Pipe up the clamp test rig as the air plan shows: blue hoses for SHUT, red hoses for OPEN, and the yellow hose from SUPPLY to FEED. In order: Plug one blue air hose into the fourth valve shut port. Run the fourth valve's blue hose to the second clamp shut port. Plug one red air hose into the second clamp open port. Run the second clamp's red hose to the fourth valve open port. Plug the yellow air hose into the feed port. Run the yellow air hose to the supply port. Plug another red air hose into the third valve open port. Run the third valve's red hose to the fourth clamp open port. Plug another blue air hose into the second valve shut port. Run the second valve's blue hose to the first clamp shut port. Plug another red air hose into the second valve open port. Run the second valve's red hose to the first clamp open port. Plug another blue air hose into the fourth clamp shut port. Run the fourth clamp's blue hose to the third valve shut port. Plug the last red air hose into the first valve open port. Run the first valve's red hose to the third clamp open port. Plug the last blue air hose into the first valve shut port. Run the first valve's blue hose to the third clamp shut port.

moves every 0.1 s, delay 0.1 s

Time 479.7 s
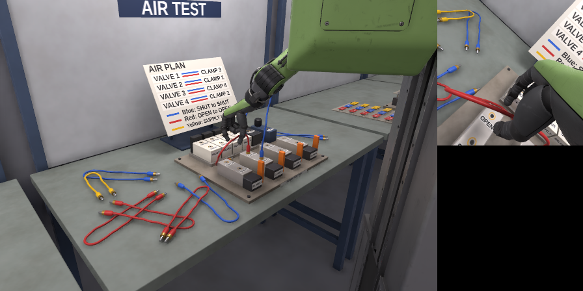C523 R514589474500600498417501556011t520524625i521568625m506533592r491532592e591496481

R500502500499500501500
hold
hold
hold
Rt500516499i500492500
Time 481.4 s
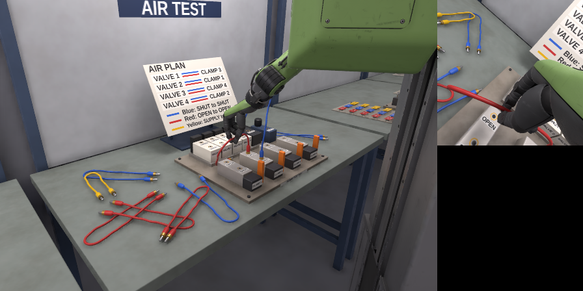C523 R514588474499600496417501556000t520539624i521553625m506533592r491532592e591495481

R501488499e501488500
hold
hold
hold
R499499499500500500500
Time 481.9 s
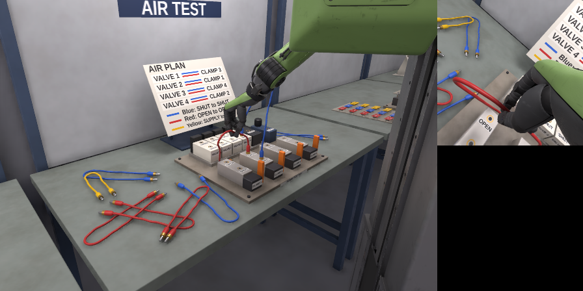C523 R515584474499600496417501556000t520539624i521553625m506533592r491532592e592490481

R499499499
R499498499500501500500
R498495500502502500500
R497491501503504499500
R496488503505506499500
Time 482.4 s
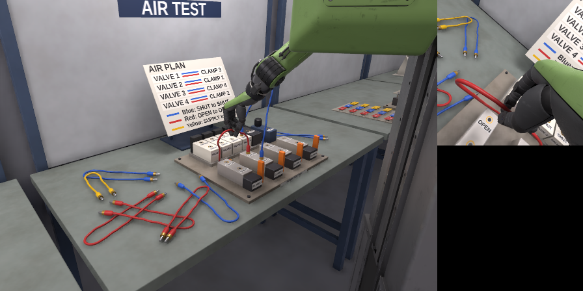C523 R514583474499600497418501557000t520539624i521553625m506533592r491532592e591490481

R495486505506507499500
R495485505506508500500
R496484505506508500500
R496483506505509501500
R496483506505509502500
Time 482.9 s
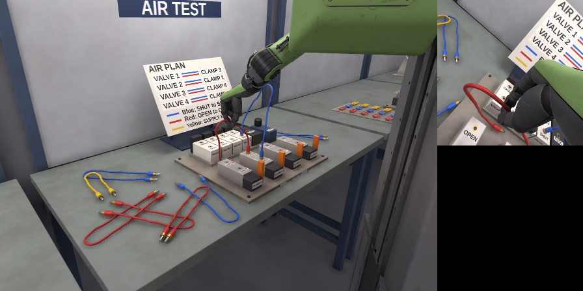C523 R512575477500600507426495567000t520539624i521552625m506533592r491532592e590490482

R496484506505509502500
R496484507505509502500
R496485507504509503500
R496486508504509503500
R496486508503509504500
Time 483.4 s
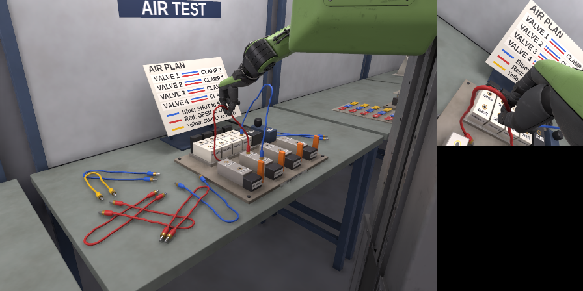C523 R509567481497599516439486578000t520539624i521552625m506533592r491532592e588492482

R496486508503509504500
R496486509503509504500
R497487509503509504500
R497488510503509504500
R497489510503509504500
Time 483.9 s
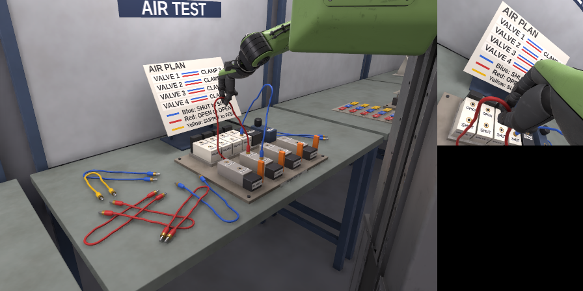C523 R507559486493597522455477586000t520539624i521552625m506533592r491532592e587494482

R497489510502509504500
R497489509502509505500
R497489509502509505500
R497489510502509505500
R498489509502509505500
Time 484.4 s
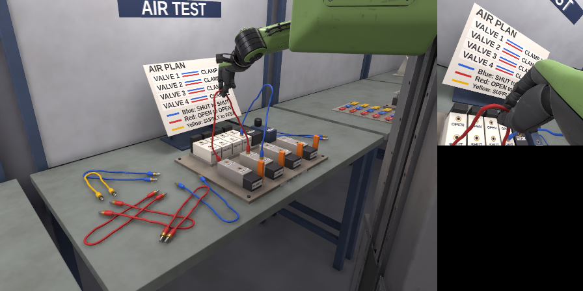C523 R506554492489596527473471592000t520538625i521552625m506533592r491532592e586498480

R498490509502509505500
R498491509501509505500
R498491508501509505500
R498491508501509505500
R498491509501509505500
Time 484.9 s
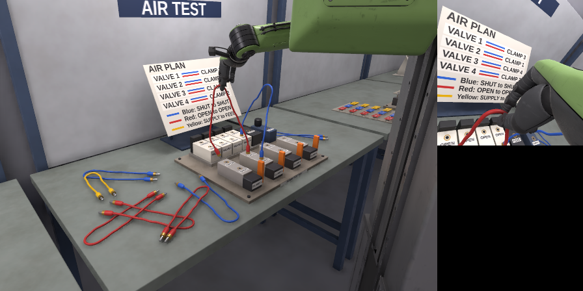C523 R505550497485594532492467594000t519535625i521553625m506533591r491532592e585502480

R498492509501509505500
R498492509501508505500
R498495509501509505500
R500497510500509505500
R500496511500509504500
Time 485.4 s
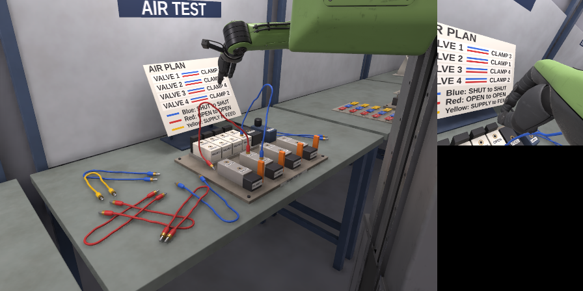C523 R503546503482592536511466593000t520539624i521552625m506534592r491532592e582506479

R500495511501509504500
R500496511501509505500
R501496511501509505500
R501496510500510504500
R501496510500510504500
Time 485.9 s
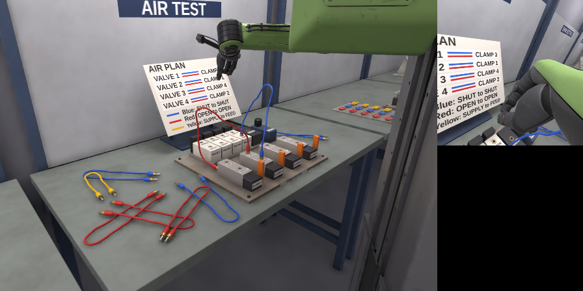C523 R503544509481590540530467590000t520539624i521552625m506534592r491532592e579510478

R500496510500509504500
R501496510501509504500
R501497508500508504500
R501498507500507503500
R501498505500505502500
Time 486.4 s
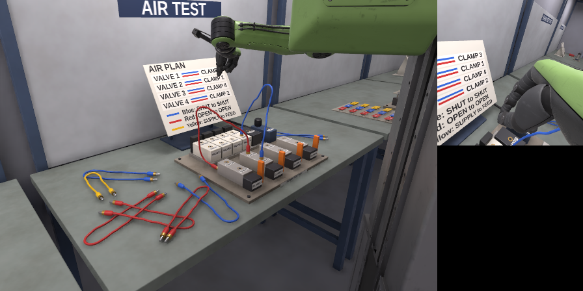C523 R504542514481588543548470583000t520539624i521552625m506534592r491532592e574513477

R501498504500504501500
hold
hold
hold
hold
hold
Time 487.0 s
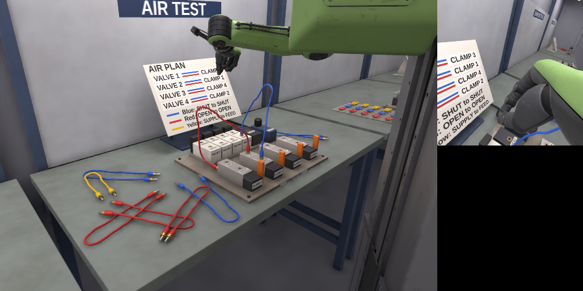C523 R504542516482588544553471580000t520539624i521552625m506534592r491532592e573514477

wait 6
Rt500488500i500508500r499508510
Rr499509511
Ri500508500r499510510
Ri500509501r499511509
Rr499512509
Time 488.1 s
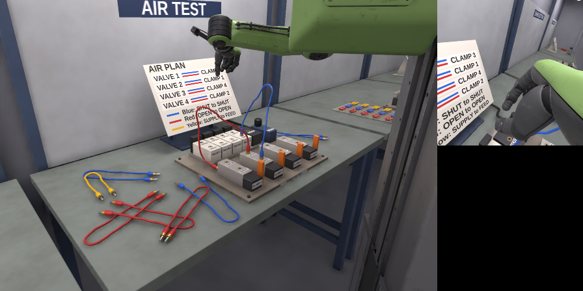C523 R504542516482588544553471580004t520528624i521560625m506533591r490540603e573514477

Rr499512508
Ri500501500r499513507
Rr500514506
Rr500515505
Rr499515504
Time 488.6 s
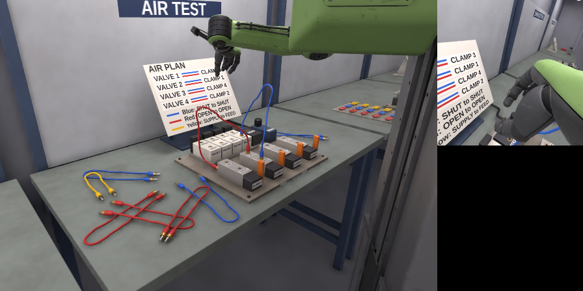C523 R504542516482588544553471580008t520527624i521566625m506533591r488560616e573514477

Rr499514503
Rr499510503
Rr500506502
R497499498500499500500r500503501
R494498496499497500500
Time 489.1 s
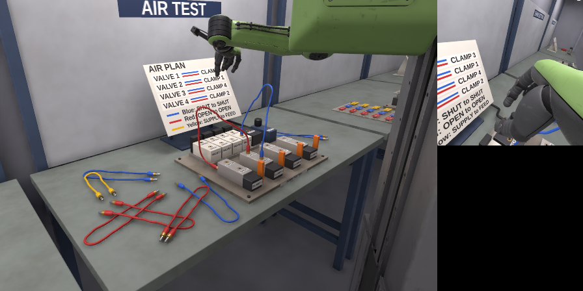C523 R504542516482588544553471580008t520527624i521566625m506533591r487580621e573514477

R492498494498496499500
R490499492497495498500
R487499489496493498500
R484499488496492498500
R481499485495491498500
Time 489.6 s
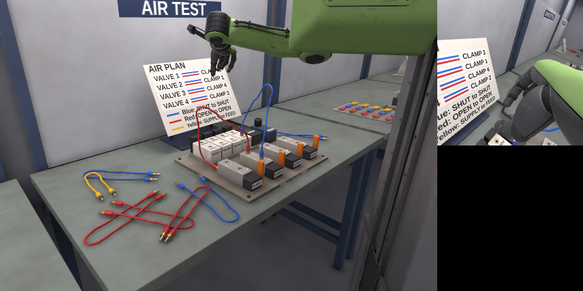C523 R499541512480590538545474585008t520527624i521566625m506533591r488581621e570517475

R478501482493490498500
R476503479492490499500
R474505477492491501500
R474507477492493503500
R475509478491495503500
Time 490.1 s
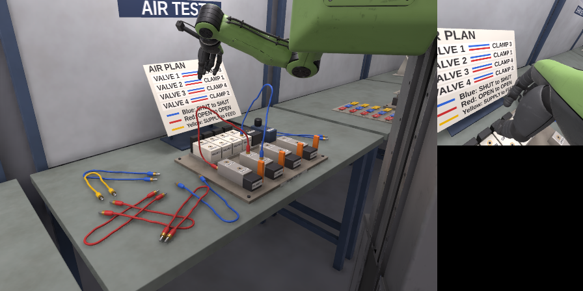C523 R487542502477595522529485594008t520527624i521566625m506533591r488581621e561527469

R478512479491496503500
R481514481491498502500
R484514483492499501500
R486513484493499501500
R488512486494499501500
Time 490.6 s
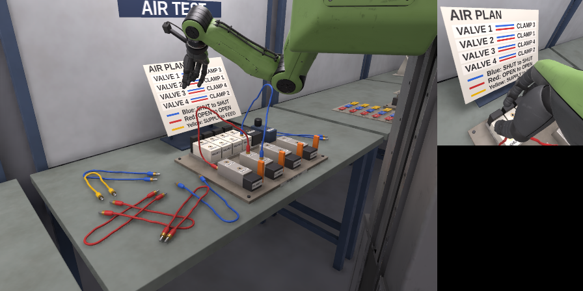C523 R476549490472596505523502597008t520527624i521566625m506533591r488581621e550536460

R490511487494500501500
R492510489495500500500
R494508490496500500500
R495507492497500500500
R496506494497500500500
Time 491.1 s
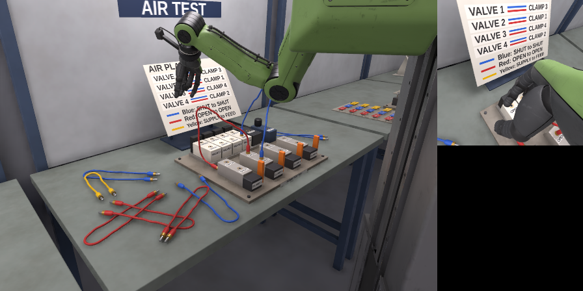C523 R471554483472596495523512597008t520527624i521566625m506533591r488581621e545539454

R497503496
hold
hold
hold
R499500500500499500500
R499500499501497500500
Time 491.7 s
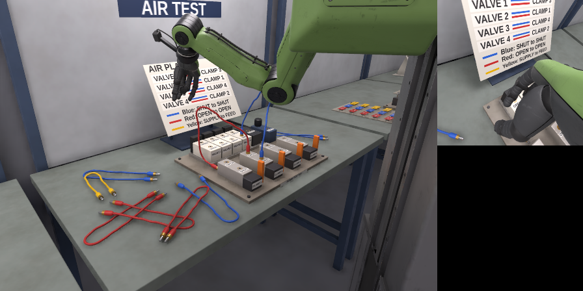C523 R470556481472596493522514596008t520527624i521566625m506533591r488581621e544540452

R498500498501495499500
R498501498501494499500
R496501498501492498500
R496501497502491498500
R496500497502490498500
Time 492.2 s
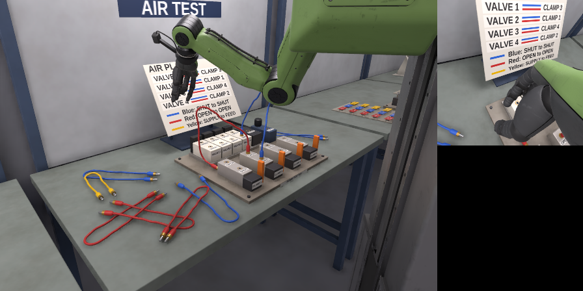C523 R468556481475596491511512599008t520527624i521566625m506533591r488581621e544541452

R496500496502488497500
R495501496503486496500
R495501496503485496500
R495501496503485495500
R495501495504485495500
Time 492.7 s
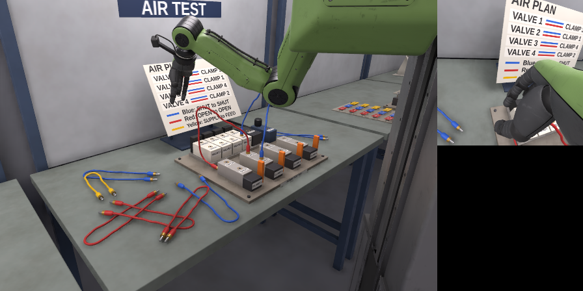C523 R466557479484598491487507599008t520527624i521566625m506533591r488581621e544541450

R496501495504485495500
R497501496504485494500
R496501496504485494500
R496501496504485494500
R497501497504485494500
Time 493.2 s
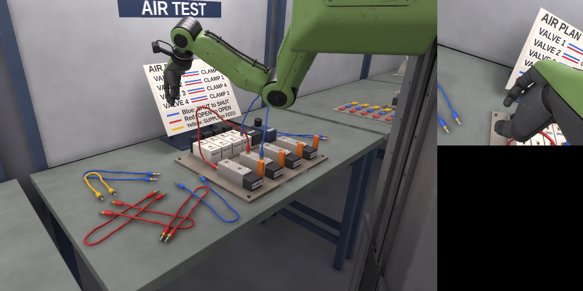C523 R465558477497600496460503591008t520527624i521566625m506533591r488581621e543542449

R498500497505485494500
R499501497504485493500
R499501497504486493500
R499501498504486493500
R500501498505486492500
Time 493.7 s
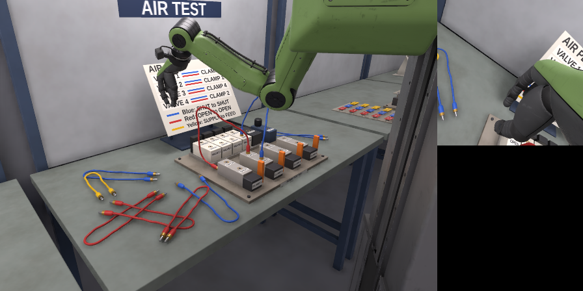C523 R465558476509599505436502577008t520527624i521566625m506533591r488581621e542543447

R501502499505486492500
R501502499504486492500
R502502499504486492500
R502501499504486491500
R502501499504486491500
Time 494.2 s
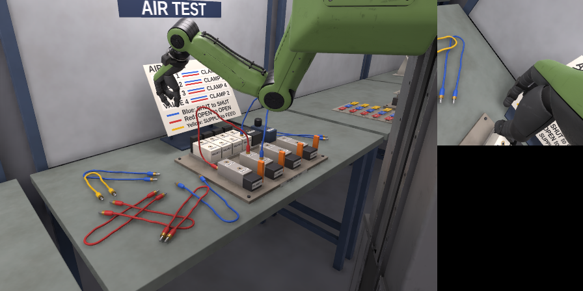C523 R466559476522596518419507557008t520527624i521566625m506533591r488581621e541543446

R502501500504486491500
R503502501504487491500
R504502501504487491500
R505501501504487491500
R505501501504488491500
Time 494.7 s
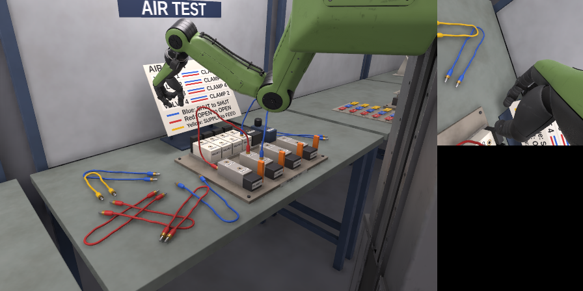C523 R468559477531589533409519536008t520527624i521566625m506533591r488581621e539543445

R505501501503489492500
R505502501503490492500
R505501501503490493500
R505501501503491493500
R505501502502492493500
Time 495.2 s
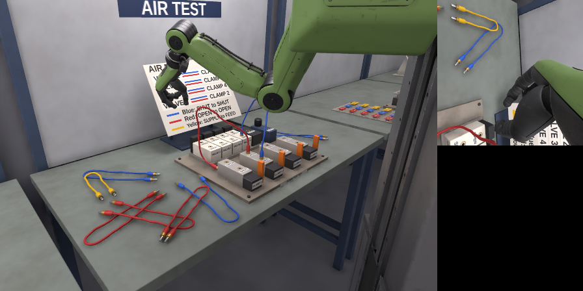C523 R471560478536582545407531518008t520527624i521566625m506533591r488581621e540544445

R504501502502493494500
R503501501502494495500
R504501501501494495500
R503501501501495496500
R503500501501496497500
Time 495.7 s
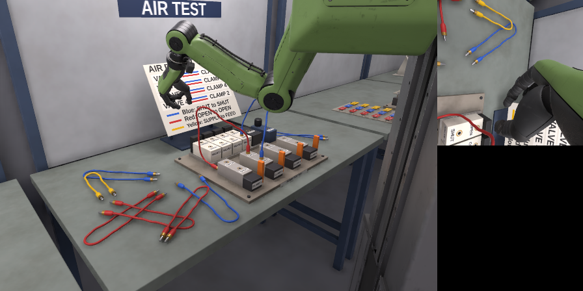C523 R473560479538576552409540508008t520527624i521566625m506533591r488581621e540544445

R502500501501497497500
R502500500501497498500
hold
R500500500
hold
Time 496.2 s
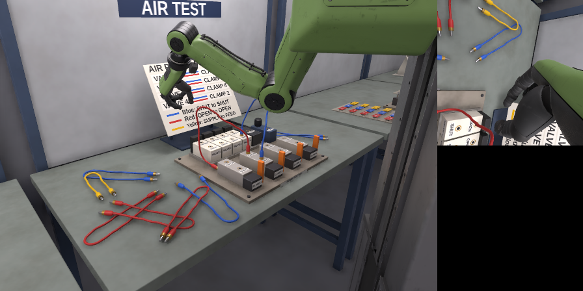C523 R474560480538574555410543504008t520527624i521566625m506533591r488581621e541544445

hold
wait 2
R500502500
R500506500e499506500
R500512499e499512500
R500517499e499518500
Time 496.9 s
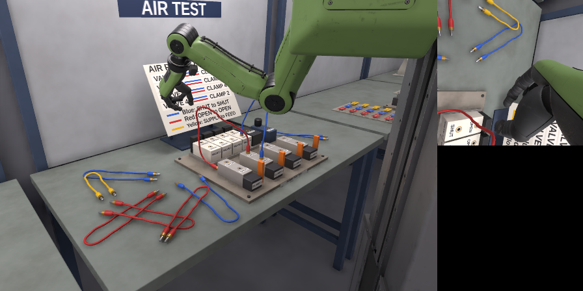C523 R474562480538574555410543504008t520527624i521566625m506533591r488581621e541545445

R500522500e500521500
R500527500e501523499
R500526500e501522499
R500522499e500521499
R500522499e499521500
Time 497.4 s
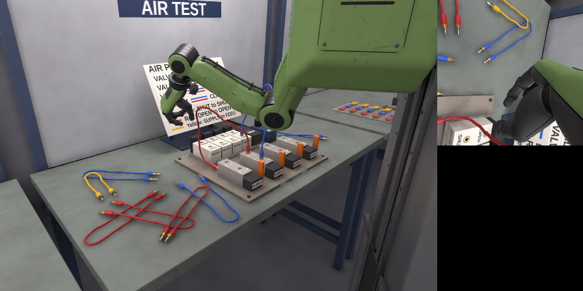C523 R474575480538574555410543504008t520527624i521566625m506533591r488581621e541556445

R500522500e499521500
R499521500e499521500
R499521500e499521500
R500521499e499521500
R500521499e499521500
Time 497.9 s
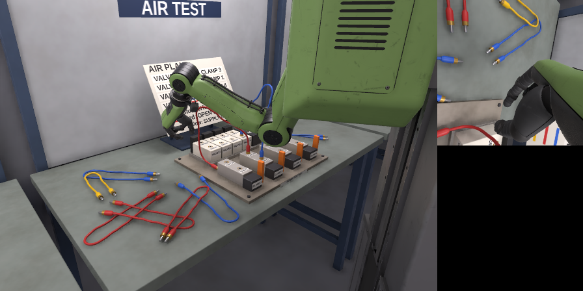C523 R474587480538574555410543504008t520527624i521566625m506533591r488581621e541568445

R500522500e499521500
R500522500e499521500
R500521500e499521500
R500517499e498520501
R500511499e497516501
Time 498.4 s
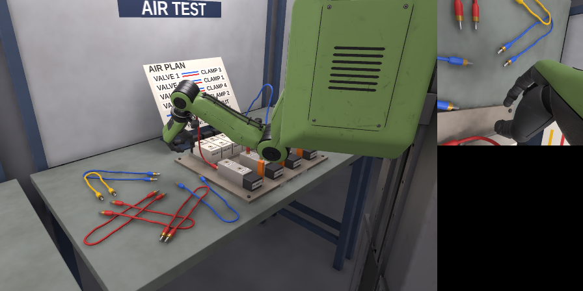C523 R474599480538574555410543504008t520527624i521566625m506533591r488581621e541580445

R500505500
hold
hold
hold
hold
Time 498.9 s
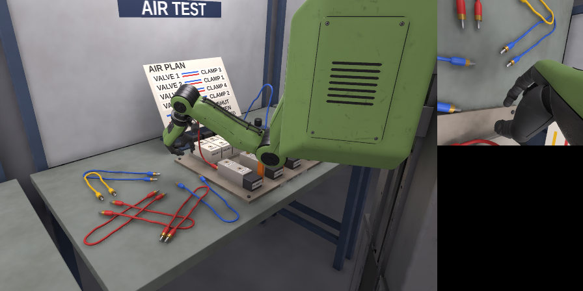C523 R474601480538574555410543504008t520527624i521566625m506533591r488581621e541584445

hold
R500496499e499496500
R500488499e499489500
R500481500e499482500
R500480500e499479500
R500483500e500481499
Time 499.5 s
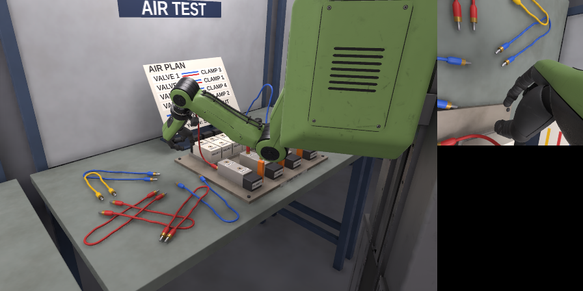C523 R474595480538574555410543504008t520527624i521566625m506533591r488581621e540580445

R500490500
hold
hold
hold
hold
